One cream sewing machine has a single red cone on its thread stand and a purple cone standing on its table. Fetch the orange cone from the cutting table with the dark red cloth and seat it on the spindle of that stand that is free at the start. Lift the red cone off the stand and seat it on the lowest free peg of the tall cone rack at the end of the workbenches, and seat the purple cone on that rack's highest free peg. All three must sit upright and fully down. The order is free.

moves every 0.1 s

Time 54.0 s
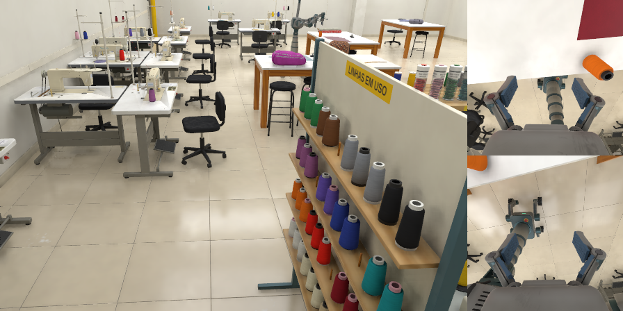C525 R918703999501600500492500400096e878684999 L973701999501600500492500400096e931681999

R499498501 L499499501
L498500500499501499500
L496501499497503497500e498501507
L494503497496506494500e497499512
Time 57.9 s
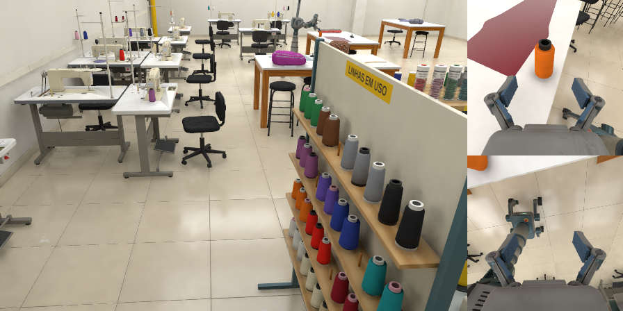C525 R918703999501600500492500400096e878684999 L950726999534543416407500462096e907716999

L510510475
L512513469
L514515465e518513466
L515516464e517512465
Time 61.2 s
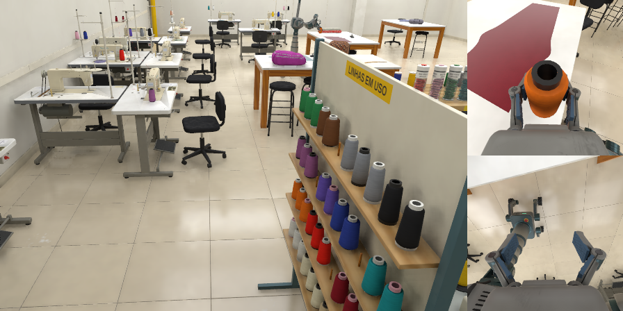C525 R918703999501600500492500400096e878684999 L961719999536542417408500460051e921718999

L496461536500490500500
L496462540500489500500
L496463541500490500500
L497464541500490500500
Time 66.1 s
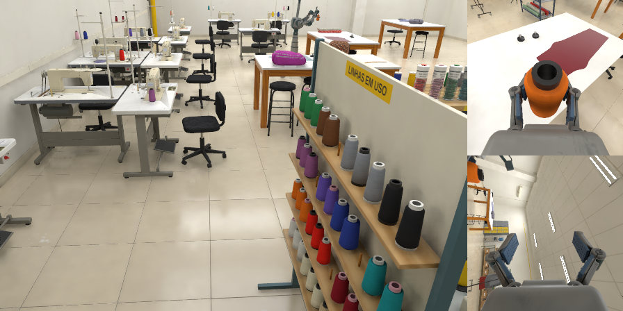C525 R937620999547458578472410468096e874678999 L956664999574542447442500418051e901686999

R542503473531507554500
R537516474529507552500e501503500
R531526476527508550500
R525536479524508548500
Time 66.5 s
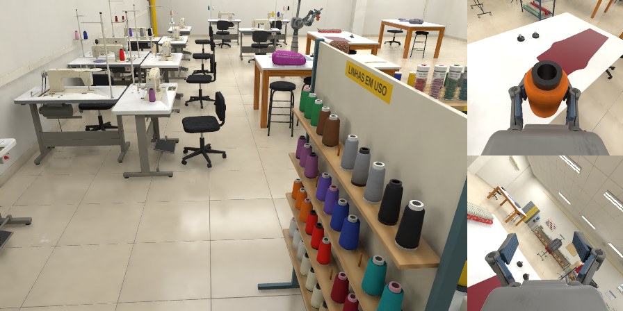C525 R951628999576474559524426437096e874679999 L956664999574542447442500418051e901686999

R517541482521508544500
R509543485518509541500
R502542488515509538500
R496540490512509534500
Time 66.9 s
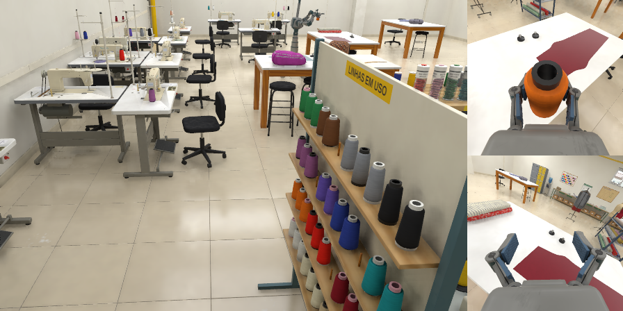C525 R954647999588509547547469418096e873679999 L956664999574542447442500418051e901686999

R493536491509508529500
R491532492507508525500
R490526494505507521500
R490520496504505517500e505502502
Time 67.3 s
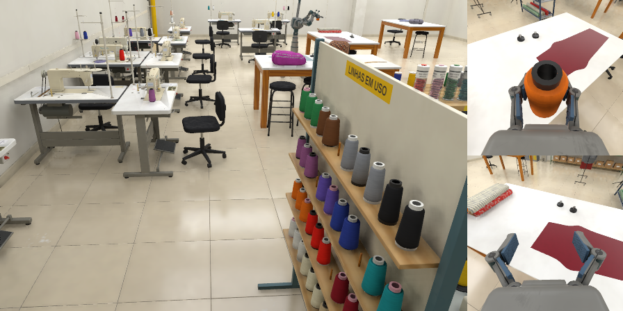C525 R951660999585535540544494411096e873678999 L956664999574542447442500418051e901686999

R492515497502504512500
R494509498501503508500
R496504499
R498500499500500501500
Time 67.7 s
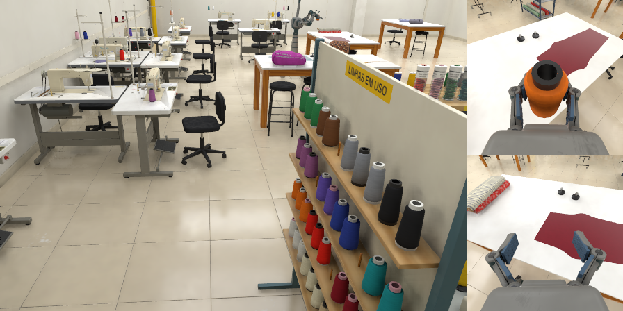C525 R949664999582542538542500409096e874678999 L956664999574542447442500418051e901686999

hold
R499498500
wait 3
R498497500
hold
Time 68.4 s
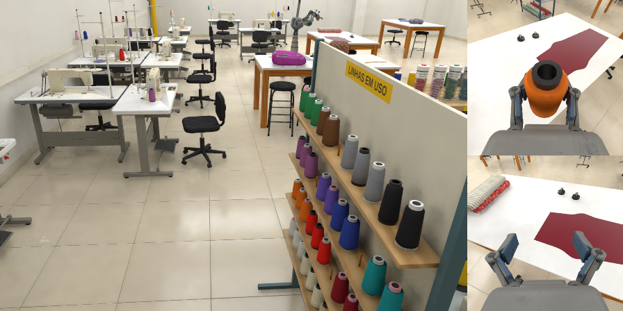C525 R949664999582542538542500409096e873678999 L956664999574542447442500418051e901686999

R498497500
hold
hold
hold
B500498499
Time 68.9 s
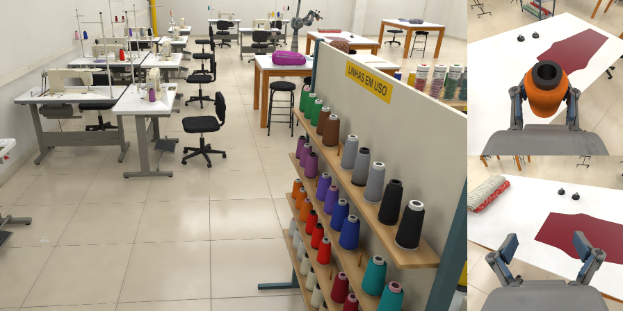C525 R949664999582542538542500409096e873678999 L956664999574542447442500418051e901686999

B501494497
B502489494
L499498496 B502484492
B503478489
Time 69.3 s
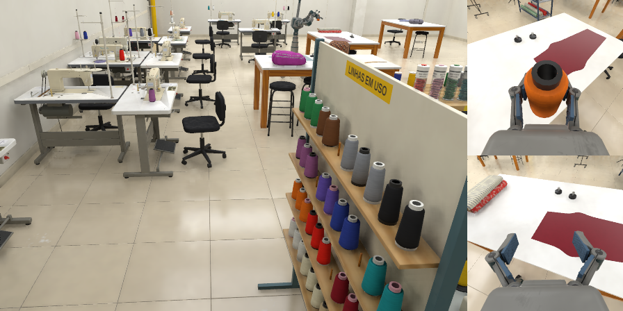C525 R948664999583542536540500408096e871678999 L957664999573542446441500420051e903686999

B504474487
B504470485
B504465482
B505461480
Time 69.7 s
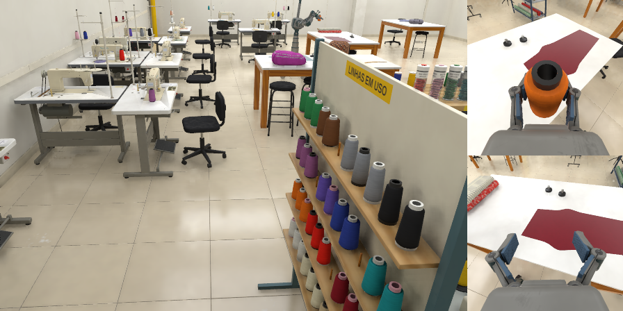C525 R946664999585542532536500407096e865678999 L959664999570542442437500423051e910686999

B506457478
B506453476
B506449474
B506446472
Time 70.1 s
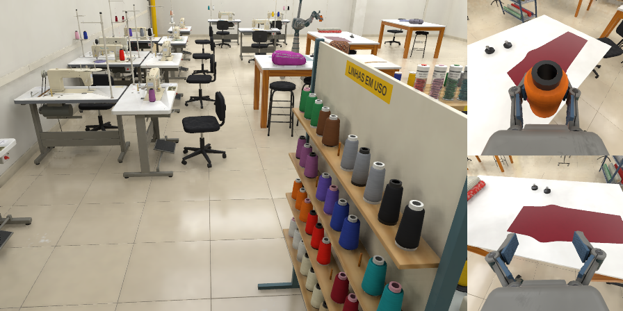C525 R940664999587542526529500404096e854678999 L959664999566542437431500428051e917686999

B507442470
B507439468
R498499499 B508436467
B508434466
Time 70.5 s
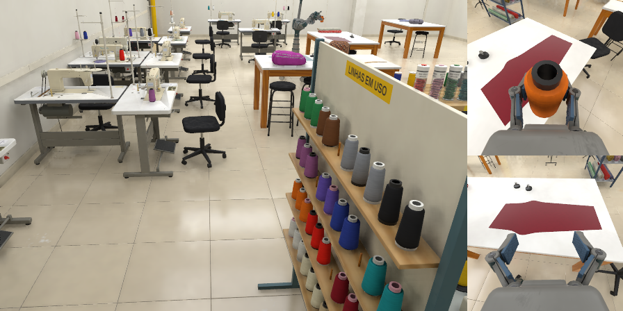C525 R930664999589542518519500402096e838678999 L957664999559542431424500434051e924686999

B508432465
B508430464
B508428463
B508426462
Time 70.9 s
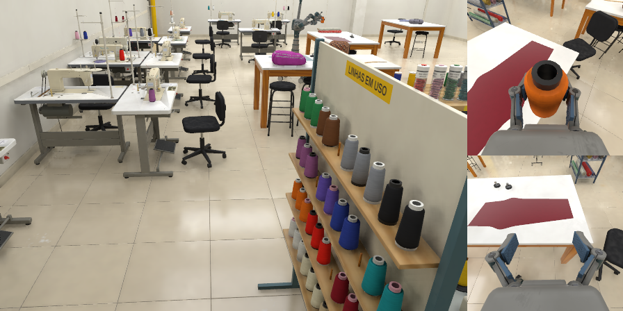C525 R913664999590542508509500400096e816678999 L949664999552542425418500443051e928686999

B508425462
B508424461
B508424461
B509425461
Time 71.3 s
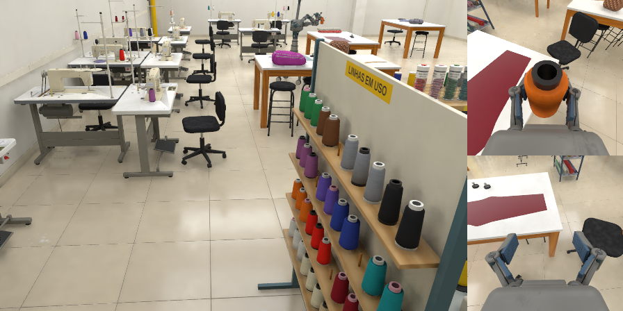C525 R891664999591542497497500400096e789678999 L936664999543542420412500453051e928686999

B509425461
B508425461
B508426462
B508427463
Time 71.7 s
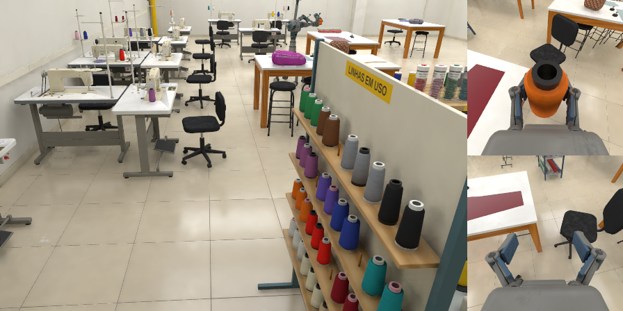C525 R865664999590542487486500401096e760678999 L917664999533542415407500463051e923686999

B508429464
B508431464
B508433465
B508435467
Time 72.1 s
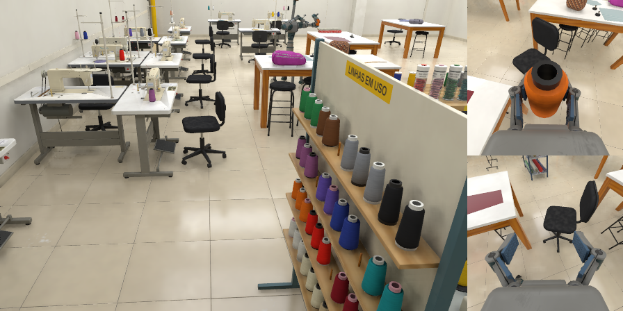C525 R837664999588542478475500403096e729678999 L896664999524542413404500473051e913686999

B507438468
B507441469
B507444471
B506447473
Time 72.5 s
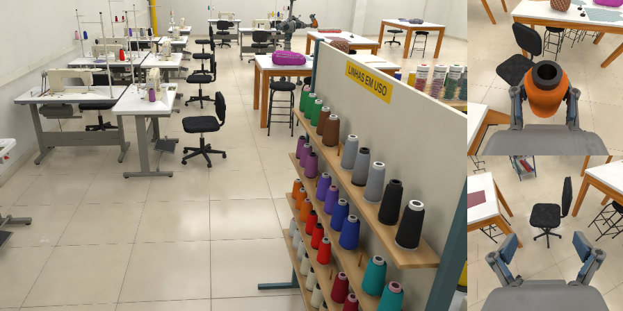C525 R811664999586542470467500406096e702678999 L875664999516542411402500482051e902686999

B506451475
B506455477
B505459479
B504464481
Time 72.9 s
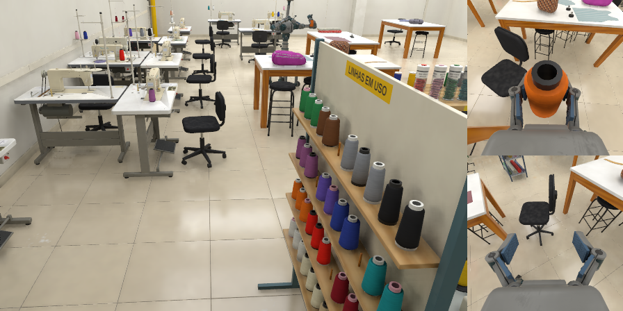C525 R790664999583542464460500408096e680678999 L858664999510542410401500489051e891686999

B504468483
B504472486
B503477488
B502482491
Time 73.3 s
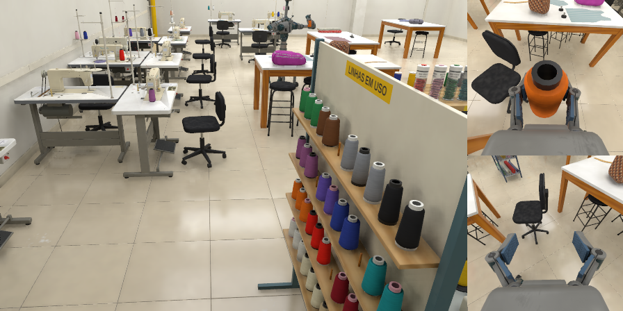C525 R776664999582542461457500410096e666678999 L846664999506542410400500493051e884686999

B502487493
B502492496
B501496498
B501498499
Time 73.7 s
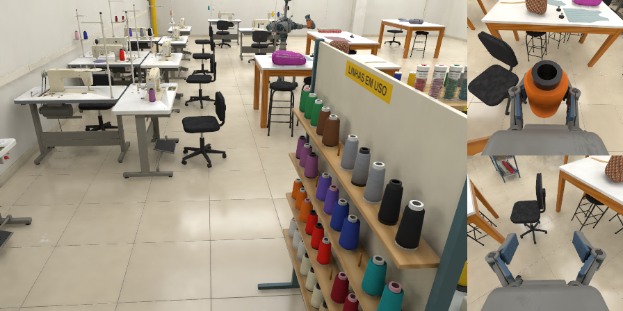C525 R773664999581542460456500410096e661678999 L843664999505542409400500494051e881686999

B503496498
B506492496
B508488494
B511485492
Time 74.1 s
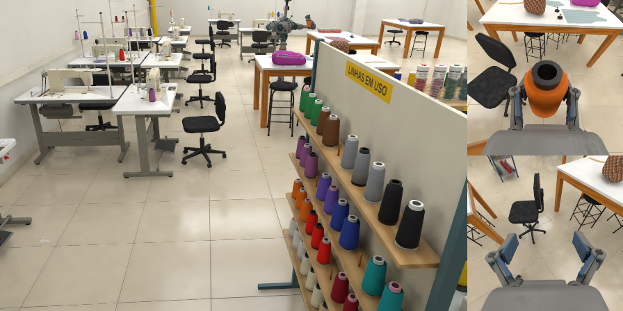C525 R771664999580542458454500411096e658678999 L842664999504542409400500496051e880686999

B514481491
B516478489
B518475487
B521472485
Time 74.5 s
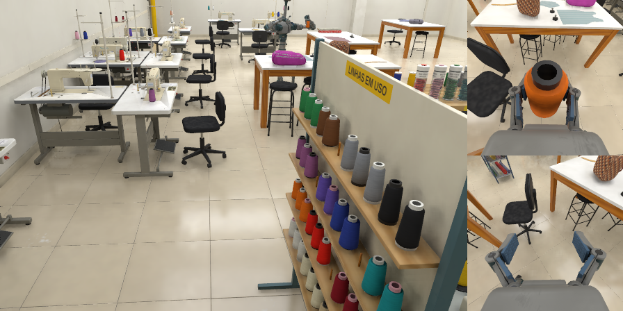C525 R761664999579542456451500413096e650678999 L834664999501542409400500499051e877686999

B523469484
B525466482
B527463480
B530460479
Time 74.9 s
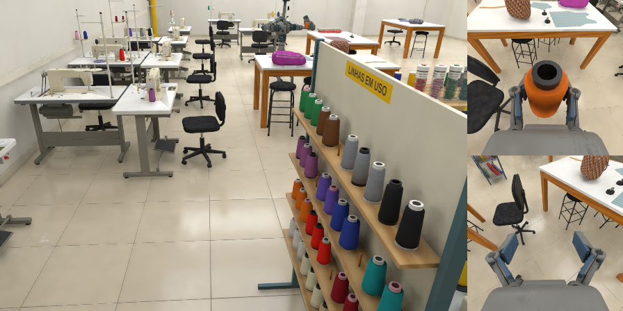C525 R745664999576542451446500416096e633678999 L820664999495542409400500505051e869686999

B531457478
B533454477
B535452475
B536450474
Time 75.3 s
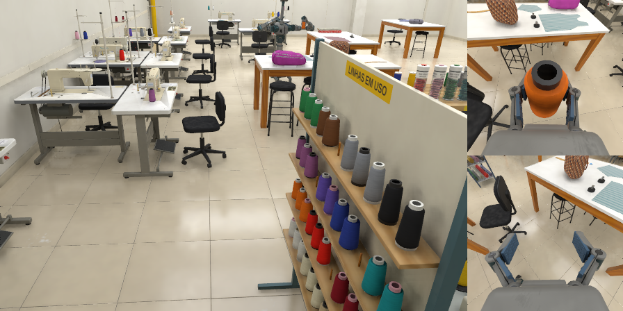C525 R727664999573542446440500420096e619678999 L805664999489542410401500512051e861686999

B537448473
B539446472
B540444471
B541442471
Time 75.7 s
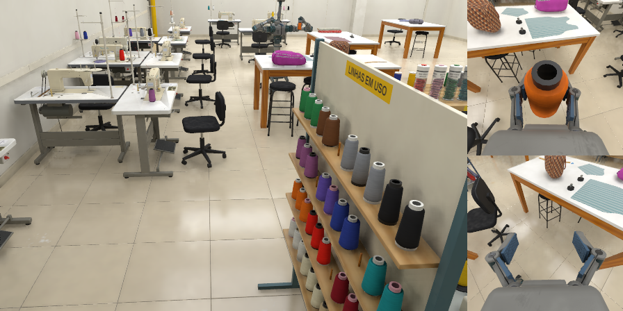C525 R701664999568542440434500425096e596678999 L782664999482542411402500520051e846686999

B542441470
B543440469
B543439468
B544438468
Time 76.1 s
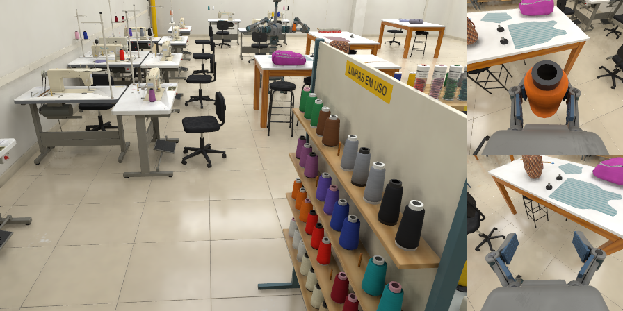C525 R670664999562542434427500431096e570678999 L753664999473542413404500529051e825686999

B544438468
B544437468
B544437468
B545437468
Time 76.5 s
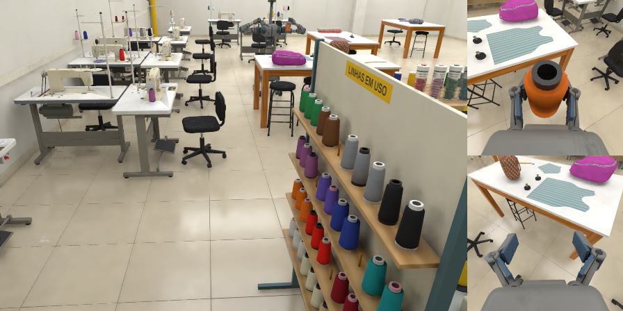C525 R636664999556542428421500439096e540678999 L720664999465542416408500538051e801686999

B544438468
B544438468
B543439468
B543440469
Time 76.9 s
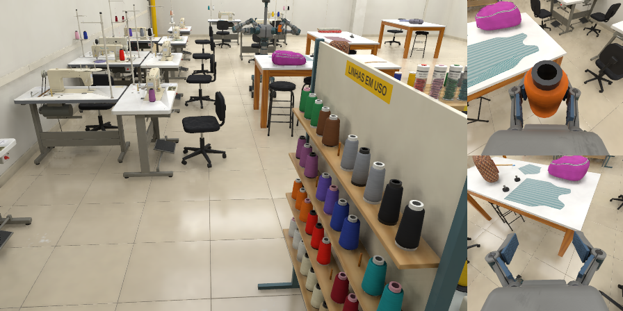C525 R600664999548542423416500447096e511678999 L685664999457542420412500547051e773686999

B542441470
B542442470
B540443471
B539445472
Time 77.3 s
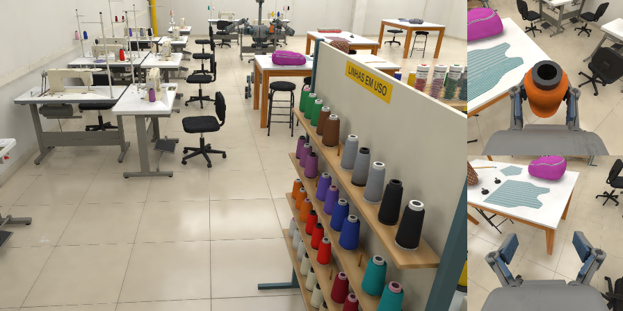C525 R565664999542542420411500454096e482678999 L650664999451542424416500554051e744686999

B538447473
B537449474
B535451475
B533454476
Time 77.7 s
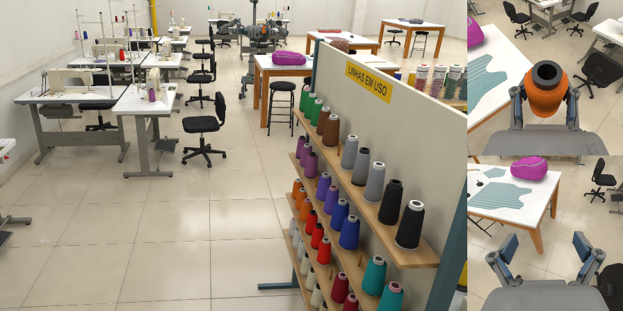C525 R533664999535542417408500461096e455678999 L617664999445542428421500561051e716686999

B531457477
B530459478
B528461480
B526464482
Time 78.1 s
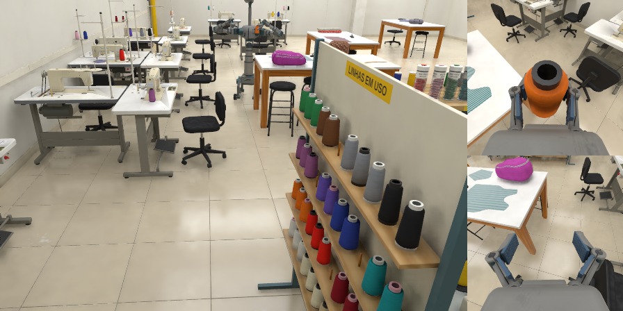C525 R507664999530542414406500467096e434678999 L591664999440542432425500566051e691686999

B523468483
B521471484
B519474486
B517477488
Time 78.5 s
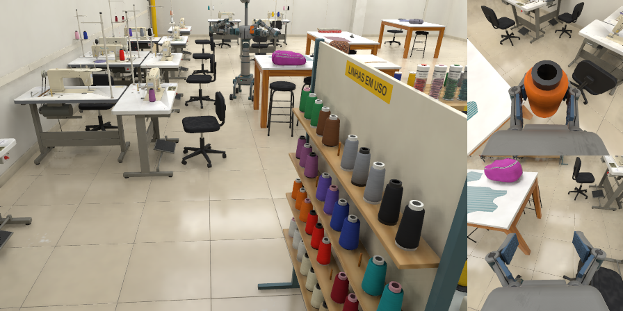C525 R488664999526542413404500471096e418678999 L571664999437542434428500569051e673686999

B515480490
B512484492
B509488494
B507491495
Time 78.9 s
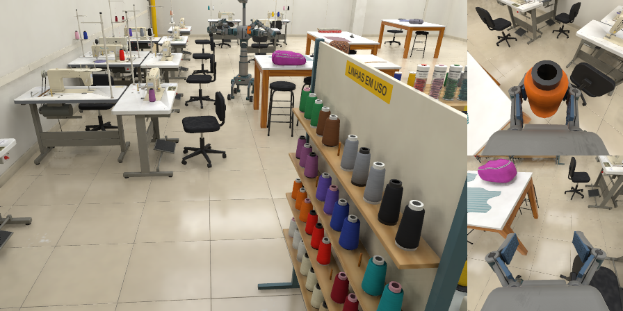C525 R478664999524542413404500473096e410678999 L561664999436542436429500571051e663686999

B505494497
hold
hold
hold
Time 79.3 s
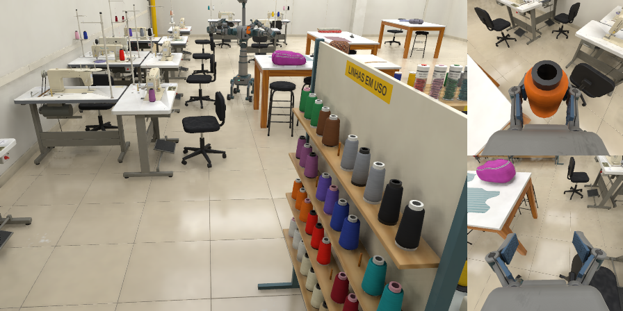C525 R477664999524542413403500474096e408678999 L560664999436542436429500571051e661686999

hold
hold
hold
hold
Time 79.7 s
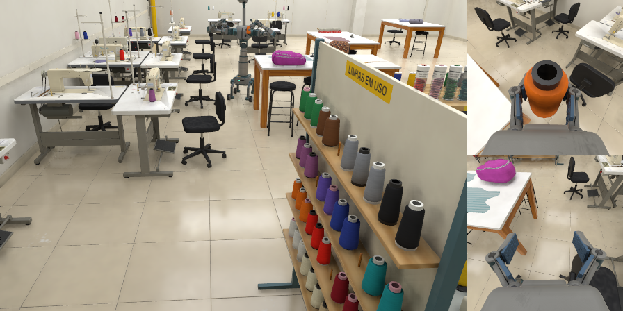C525 R477664999524542413403500474096e408678999 L560664999436542436429500571051e660686999

hold
hold
B502500500
B507500500
B512500500
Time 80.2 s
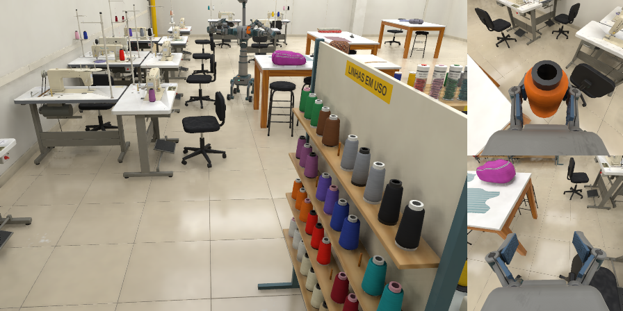C525 R477663999524542412403500474096e407678999 L559664999436542436429500571051e660686999

B517500500
B522500500
B528500500
B532499500
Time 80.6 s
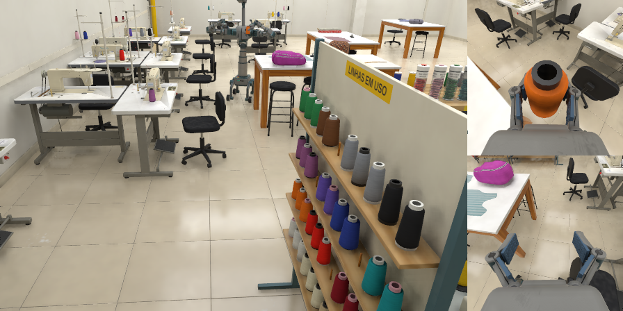C525 R474664999524542412403500474096e405678999 L557664999436542436429500571051e658686999

B537499500
B541499500
B545500500
B549500500
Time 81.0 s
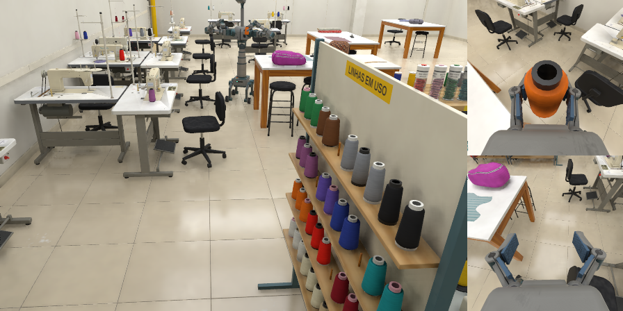C525 R469664999524542412403500474096e400678999 L552664999436542436429500571051e653686999

B553499500
B557499500
B560499499
B563499499
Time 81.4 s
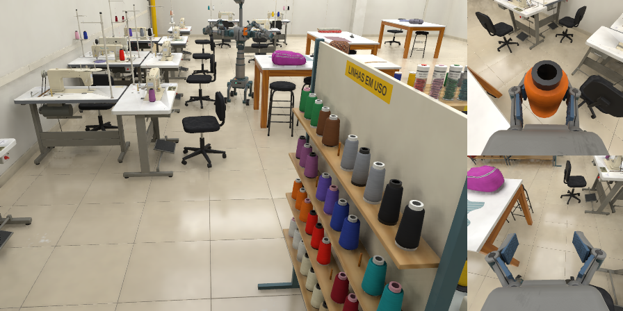C525 R463664999523542412403500474096e394678999 L545664999436542436430500571051e647686999

B565499500
B568499500
B570499500
B572499500
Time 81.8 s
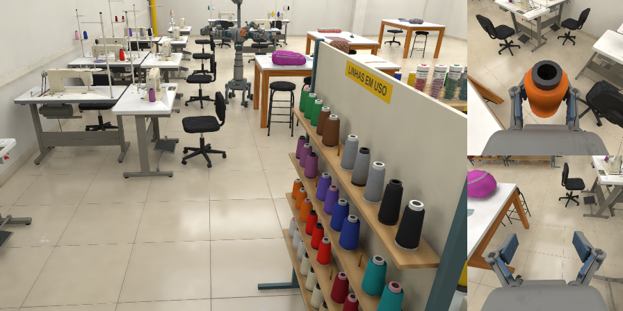C525 R455664999524542412403500474096e386678999 L537664999436542436430500571051e639686999

B574499500
B575499500
B576499500
B576499500
